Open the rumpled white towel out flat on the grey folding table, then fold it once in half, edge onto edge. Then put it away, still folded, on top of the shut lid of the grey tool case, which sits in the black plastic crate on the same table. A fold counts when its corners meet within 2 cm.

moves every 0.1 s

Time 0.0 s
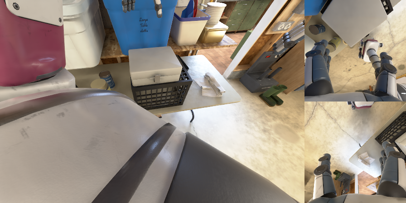C554 R598528311500600500418500557126t500425645i523574647m500574647r477574647e597468231 L490523382500600500582500443126t500576645i523426647m500426647r477426647e482461303 E535554

hold
Ri500503499r500503499
Ri500511495r500511495
Ri500517491r500517491
Ri500521487r500521487
Ri500517489r500517489
Ri500511492r500511492
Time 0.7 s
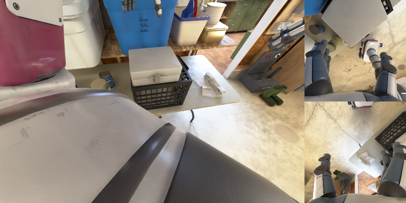C554 R598528311500600500418500557126t500425645i523592637m500574647r477592637e597468231 L490523382500600500582500443126t500576645i523426647m500426647r477426647e482461303 E535554

Ri500507494r500507494
Ri500504496r500504496
hold
R499500501
R496502505502499502500
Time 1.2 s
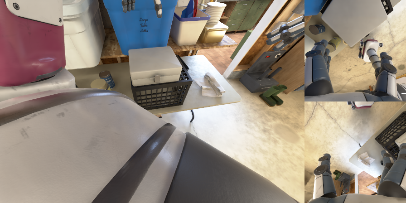C554 R598528311500600500418500557126t500424645i523602629m500574647r477602629e597468231 L490523382500600500582500443126t500576645i523426647m500426647r477426647e482461303 E535554

R491504512504498506500
R485506521507497509500e503506507
R479507530511496512500e503507510
R473507538514496516500e505510511
R468505545518496519500e508513513
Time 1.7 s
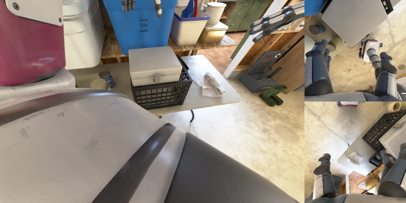C554 R588531324481597514417477550126t500424645i523602629m500574647r477602629e599471236 L490523382500600500582500443126t500576645i523426647m500426647r477426647e482461303 E535554

R467500552521498521500e509516515
R468495558524501523500e510519517
R472489563526504525500e511522518
R480484567528509526500e512525519
R493481569528515525500e513528519
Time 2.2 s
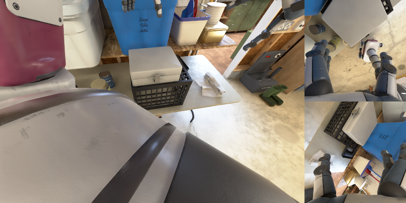C554 R571527356447568552439428532126t500424645i523602629m500574647r477602629e603482246 L490523382500600500582500443126t500576645i523426647m500426647r477426647e482461303 E535554

R509481568527521524500e513531519
R527485565525527523500e512533518
R543494559520532522500e511536517
R544504547512533523500e509534516
R531509531505528524500e506526512
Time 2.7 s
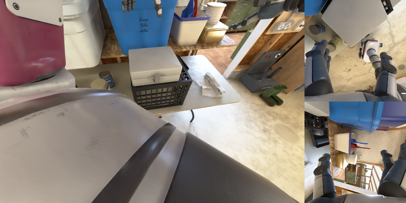C554 R585520388465522591487403518126t500424645i523602629m500574647r477602629e607498256 L490523382500600500582500443126t500576645i523426647m500426647r477426647e482461303 E535554

R521507517499524526500
R523503505494524531500
R529501496491525537500e512509492
R528506488487524538500e514509490
R521514483483520537500e513507490
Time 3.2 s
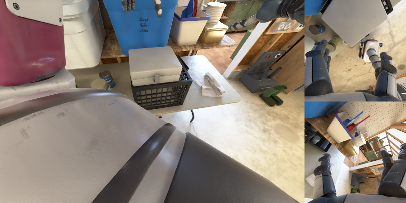C554 R599523391496524597552418522126t500424645i523602629m500574647r477602629e611503255 L490523382500600500582500443126t500576645i523426647m500426647r477426647e482461303 E535554

R514524482480518534500e509507493
R512538486476518528500e501510504
R513548489474518521500e494512513
R510551490474516516500e490514517
R505547487476513513500e490514517
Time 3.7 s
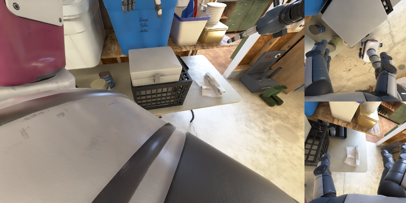C554 R606542383505558581588460524126t500424645i523602629m500574647r477602629e611510258 L490523382500600500582500443126t500576645i523426647m500426647r477426647e482461303 E535554

R499540484478511512500e490512515
R496534484481509510500e491510513
R494527485484506509500e493510511
R494521487486504507500
R495516490489503505500
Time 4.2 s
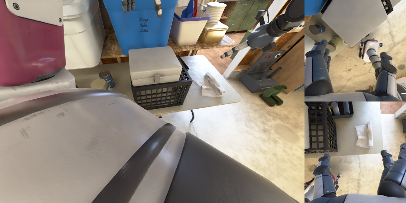C554 R605562374501585553598487518126t500424645i523602629m500574647r477602629e607515264 L490523382500600500582500443126t500576645i523426647m500426647r477426647e482461303 E535554

R496509493493502504500
R498504496
hold
hold
hold
hold
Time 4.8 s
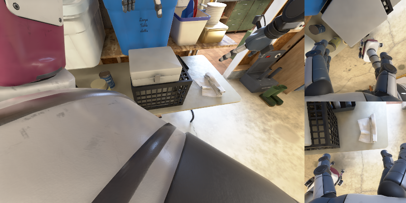C554 R604565372499588547598492517126t500424645i523602629m500574647r477602629e606516265 L490523382500600500582500443126t500576645i523426647m500426647r477426647e482461303 E535554

L501500500
L505501501501502499500
L513503503502506496500
L523505505503510493500
L534506506505514491500
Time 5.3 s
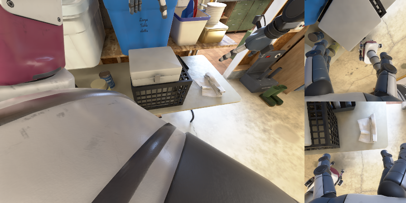C554 R604565372499588547598492517126t500424645i523602629m500574647r477602629e606516265 L495524383505600502578497437126t500576645i523426647m500426647r477426647e481461303 E535554

L545505506507518488500
L557502504510521485500
L567498501512523482500e489497501
L576491496514525479500
L583482491516526476500
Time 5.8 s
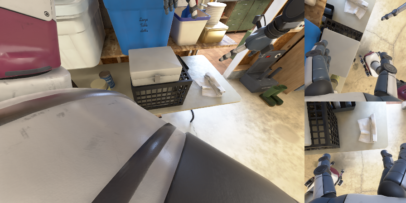C554 R604564372499588547598492517126t500424645i523602629m500574647r477602629e606516265 L527524385535593512546495411126t500576645i523426647m500426647r477426647e478460304 E535554

L588471483519525474500
L589458473520524471500
L586445464522522470500
L579433458522518468500
L571426454519511467500
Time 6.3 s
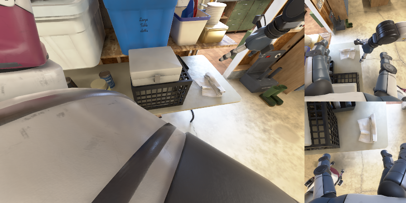C554 R604564372499588547598492517126t500424645i523602629m500574647r477602629e606516265 L578495368584552518507521403126t500576645i523426647m500426647r477426647e472458304 E535554

L560425455512502466500
L546428457505496468500
L530433460500492472500
L515439462497489476500e486501508
L503446463495488481500e486502510
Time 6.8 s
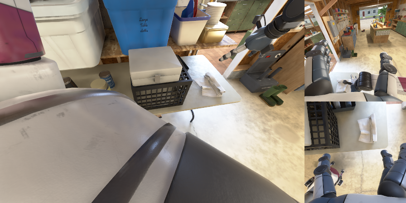C554 R604564372499588547598492517126t500424645i523602629m500574647r477602629e606516265 L596462349595509529527520406126t500576645i523426647m500426647r477426647e466457305 E535554

L494456465493489488500e486503511
L487465467492490493500e488503510
L482474468491491497500e489502508
L479481468492492500500e490501505
L477488469493494503500e491501503
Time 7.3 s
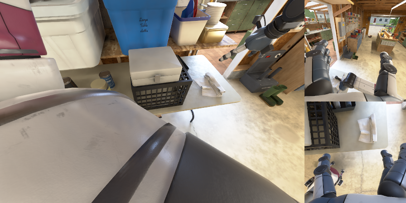C554 R604564372499588547598492517126t500424645i523602629m500574647r477602629e606516265 L587445330588505547547502412126t500576645i523426647m500426647r477426647e459458309 E535554

L476493471493495505500e491501503
L476495474494497507500e493500503
L479497477496498507500e494500502
L482499480497499506500e495501501
L486501485498499505500e496501500
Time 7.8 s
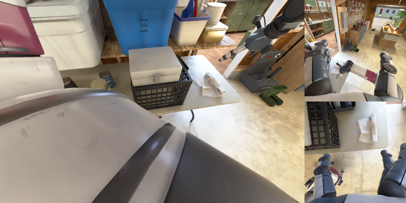C554 R604565372499588547598492517126t500424645i523602629m500574647r477602629e606516265 L576443317585518550551500414126t500576645i523426647m500426647r477426647e455458310 E535554

L491500491498500503500e498500500
L496500496e499500501
L499500499
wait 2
R500501500 L500501500
R500503500e499504501 L500503500e500503499
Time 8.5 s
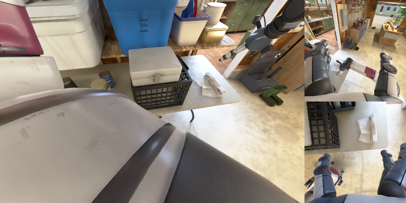C554 R604565372499588547598492517126t500424645i523602629m500574647r477602629e606516265 L574443315584521549551500414126t500576645i523426647m500426647r477426647e454459310 E535554

R500507500e499508501 L500507500e500506499
R500511500e500512501 L500511500e500510499
R500515500e500515500 L500514501e500514499
R500519500e500519501 L500518501e501518499
R500522500e501522501 L500522501e501521500
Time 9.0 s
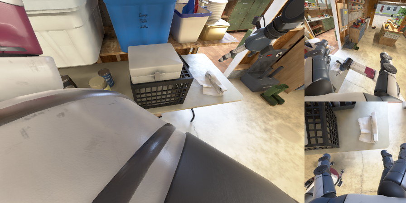C554 R604565372499588547598492517126t500424645i523602629m500574647r477602629e606516265 L574443315584521550551500414126t500576645i523426647m500426647r477426647e454458310 E535554

R500526500e502524501 L501526500e500522501
R501529500e503526501 L501529501e500522503
R501526500499501500500e503524501 L501526501500500501500e501522503
R500524500e504523502 L501523502e502522503
R500523501e505522501 L501522501e502522503
